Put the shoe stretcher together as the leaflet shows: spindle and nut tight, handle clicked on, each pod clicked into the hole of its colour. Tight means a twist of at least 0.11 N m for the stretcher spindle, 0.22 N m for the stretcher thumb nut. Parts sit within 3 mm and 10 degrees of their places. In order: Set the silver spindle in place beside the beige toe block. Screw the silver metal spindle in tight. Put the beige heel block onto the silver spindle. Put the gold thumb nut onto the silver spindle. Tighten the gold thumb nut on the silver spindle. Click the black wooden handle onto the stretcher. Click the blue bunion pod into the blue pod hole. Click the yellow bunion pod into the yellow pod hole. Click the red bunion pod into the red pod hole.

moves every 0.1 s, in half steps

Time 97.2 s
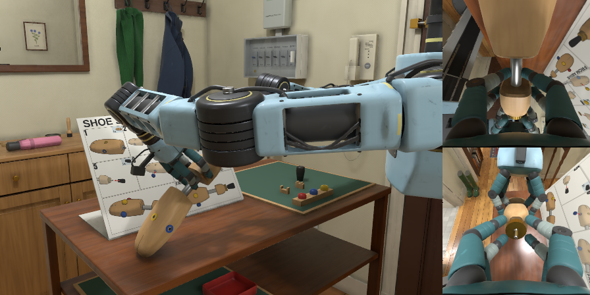C512 R499550465440564452438501578028t518478631i519522631m481523631r481478631e584532543 L486564454556576534442506581012t519514630i519486630m481468631r481531631e502525380

R496502498585408567500
R496502498585408567500
R494502500583408568500
R496502501582412567500
R497502500567428553500
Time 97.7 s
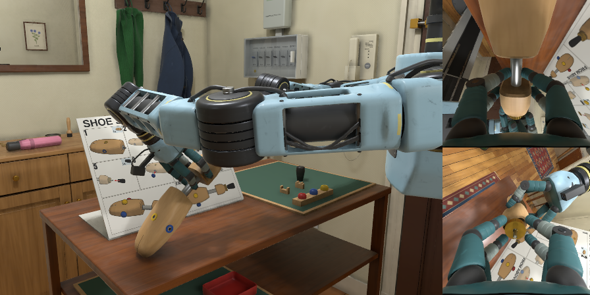C512 R500550465441565452426433501028t518478631i519522631m481523631r481478631e585528544 L486564454556576534442506581012t519514630i519486630m481468631r481531631e502525380

R497502500550448539500
R496502498528470520500
R496502498514486509500
hold
R496502501
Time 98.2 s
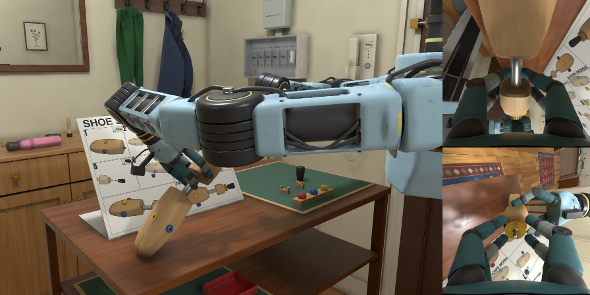C512 R500550465441565453437426477028t518478631i519522631m481523631r481478631e584527544 L486564454556576534442506581012t519514630i519486630m481468631r481531631e502525380

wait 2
Rt500505500i500495500m500495500r500505500
R496504498497502497500
R497504500493506495500t500506500m500495500r500505500
R497504500489510491500t500501500i500495500m500495500r500506500
R496502501480522483500i500495500m500495500r500501500
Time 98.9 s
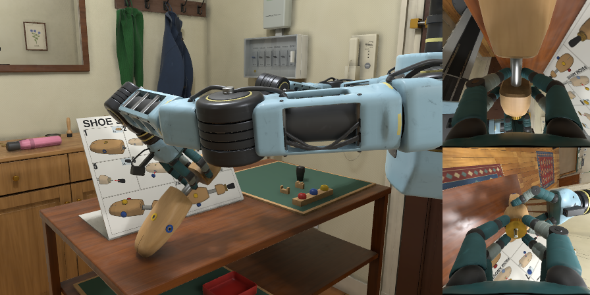C512 R500550465441565452434427482018t519482631i519516631m481517631r481483632e585527544 L486563454556576534442506581012t519514630i519486630m481468631r481531631e502525380

R494502500466536474500i500498500m500495500
R494502500449556460500t500502499m500499499r500502499e510502505
R497502500433572447500t500508498i500492497m500493497r500511496
R497502500422582438500t500513495i500484493m500486493r500519492
R497502500419586435500t500515494i500479490m500480491r500522490
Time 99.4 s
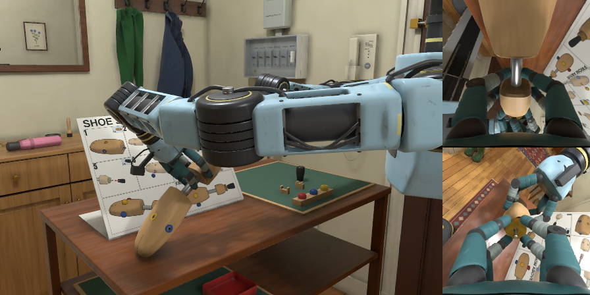C512 R500550465441564452420450532013t519485631i519514631m481514630r481486631e585529544 L485563454556576534442506582012t519514630i519486630m481468631r481531631e502525380

R497502500418588433500m500480491r500520491
R497502500418590433500t500512495
R497502500417590432500i500481491
R497502500417590432500
R497502500415590433500
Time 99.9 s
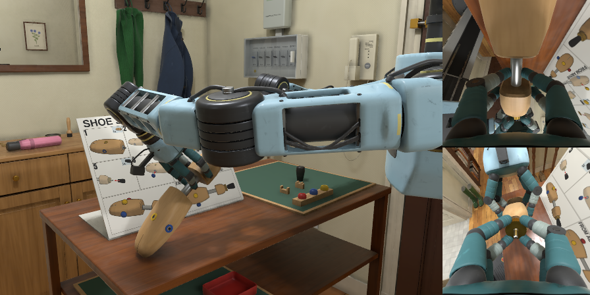C512 R499550465440564451452520585011t519486630i519513630m481513630r481487630e584533543 L485563454556576534442506582012t519514630i519486630m481468631r481531631e502524380

R497502500417590435500e508514501
R497502500418590433500
R497500500418588433500
R497500500417588432500
R497500500417590432500
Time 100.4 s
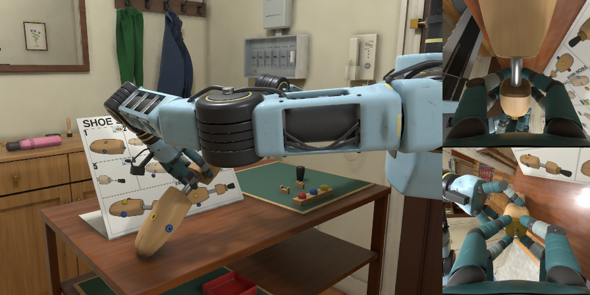C512 R500551466439563452526573563011t519486630i519513630m481513630r481487630e584537541 L485563454556576534442506582012t519514630i519486630m481468631r481531631e501525380

R496500501417590432500
R496502501418590433500
R496502501418590433500
R496502501418590433500e506520495
R497502500417590432500
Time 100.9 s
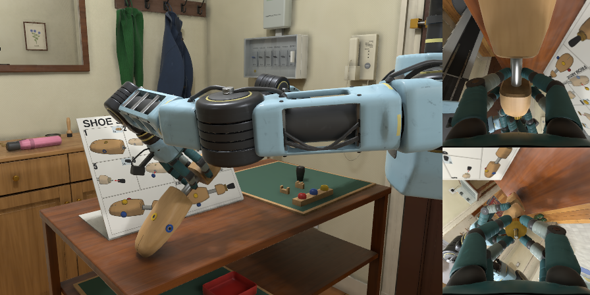C512 R500552466439564453578557475011t519486630i519513630m481513630r481488630e584543539 L485563454556576534442506581012t519514630i519486630m481468631r481531631e501525380

R496502498417588432500
R496502498417588435500
R496502498418590433500
R497502500418590433500t499511496i501481491m501481491r501517492
R497502500417590432500e504524489
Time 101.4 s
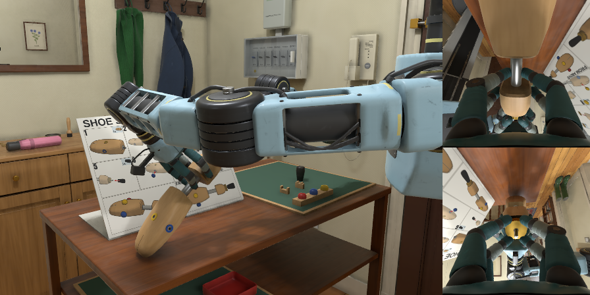C512 R501552465439565454558497419011t519486630i519513630m481513630r481488630e584548536 L486563454556576534442506582012t519514630i519486630m481468631r481531631e502525380

R496502501417588432500
R496502501419586435500
R496502501430574444500
R496502498448556458500
R496502498468534475500
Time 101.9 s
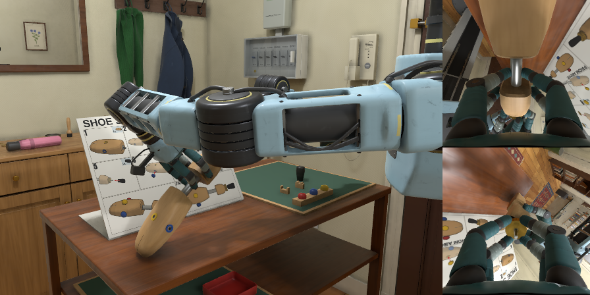C512 R500551465440565453496439421011t519486630i519513630m481513630r481487630e583554532 L486563454556576534442506581012t519514630i519486630m481468631r481531631e502525380

R496502498484516488500
hold
hold
hold
Rt499509497i501485494m501486494r501513495
R497502500504496502500t500503499i500495498m500495498r500505498
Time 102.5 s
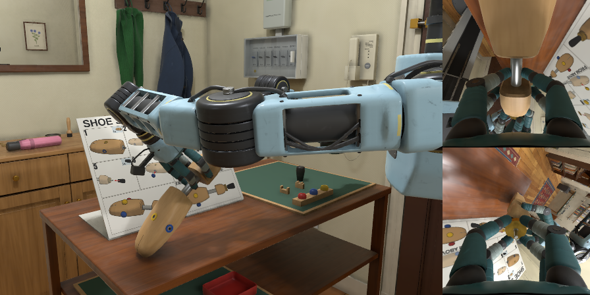C512 R500551465440565453487434426012t519485630i519513630m481513630r481487630e583555532 L486563454556576534442506581012t519514630i519486630m481468631r481531631e501525380

R497502500514486509500t500499500i500501500m500501500r500499500
R496502498528470520500t500497500i500503500m500503500r500497500
R496502498548448537500t500495500i500505500m500505500r500496500
R496502498566430551500t499494500i500507500m500508500r500494500
R497504500578416562500t499494500i500507500r500494500
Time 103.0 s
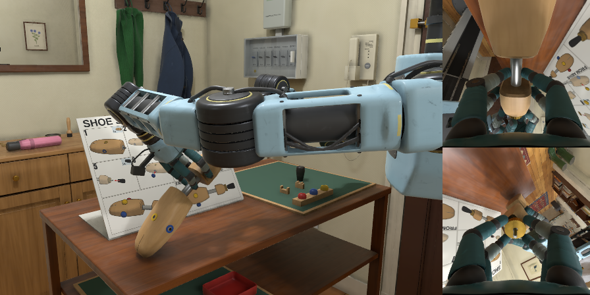C512 R500551465440565454523459412025t519479631i519520631m481519630r481481631e583552533 L486564454556576534442506581012t519513630i519486631m481468631r481531631e502525380

R497504500582410567500i500504500
R497502500583408568500t500500501i500501500r500498500
R497502500585408567500
R496502501586410568500m500500501
R496502501586410568500
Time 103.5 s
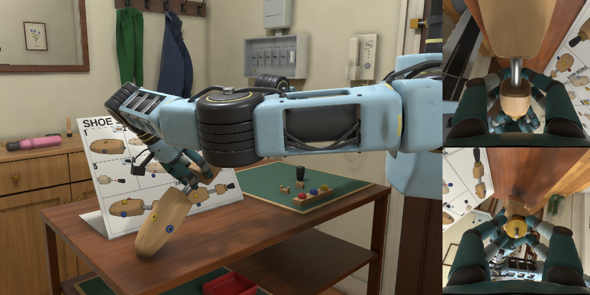C512 R500552466439564454576532444028t519478632i519522631m481522631r481478631e583546537 L486564454556576534442506581012t519513630i519486631m481468631r481531631e501525380

R496504501585410570500
R497502500585408567500
R497504500585408567500
R496502498585408567500e507464518
R496502498585408570500
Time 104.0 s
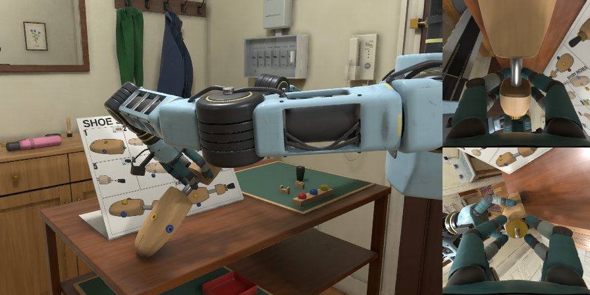C512 R500551466439563453558577527028t519478632i519522631m481522631r481478631e584540540 L486564454556576534442506581012t519513630i519486631m481468631r481531631e501525380

R496502498585410570500
R497502500586410568500
R496502501585410567500
R496502501585408567500
R494502500585408567500
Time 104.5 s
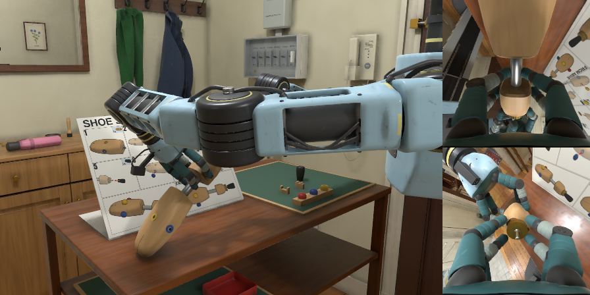C512 R499551466439563452494557582028t519478632i519522631m481522631r481478631e584535542 L486564454556576534442506581012t519513630i519486631m481468631r481531631e502525380

R496502498586408568500
R496502498586408568500
R497504500585408567500
R496504501585408567500
R496502501583408568500
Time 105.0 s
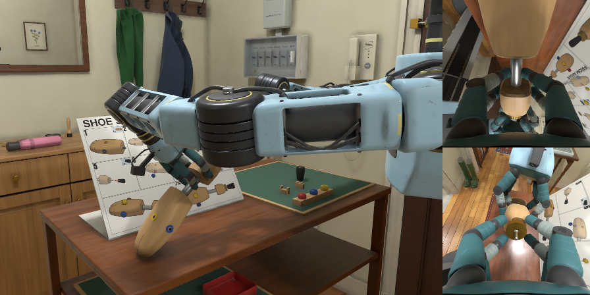C512 R499550465441564452426479563028t519478632i519522631m481522631r481478631e584531543 L486564454556576534442506581012t519513630i519486631m481468631r481531631e502525380

R496502501583408568500
R496502501585410567500
R497504500583412565500
R497502500569428554500e507472508
R497502500550446539500
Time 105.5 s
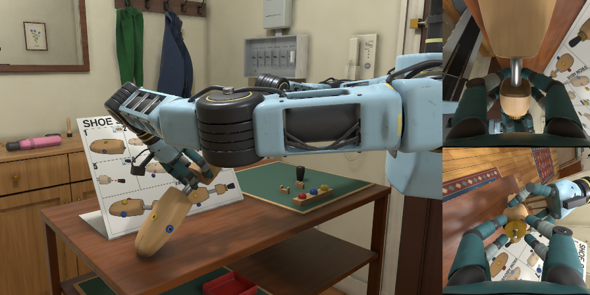C512 R500551465441565452428430495028t519478632i519522631m481522631r481478631e584527544 L486564454556576534442506581012t519513630i519486631m481468631r481531631e502525380

R497502500527470522500
R496502501514486509500
hold
hold
hold
R496502498499502498500t500506499i500496500m500494499r500505500
